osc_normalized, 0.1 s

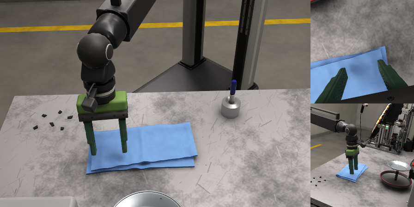R 871 448 51, 13 15 -98, 76 -65 0, 64. Camera 1201 975 756, -50 -54 -68, -71 71 -4

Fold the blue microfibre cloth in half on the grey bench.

[-0.048, 0.038, -0.003, -0.010, 0.017, -0.056, 0.52]
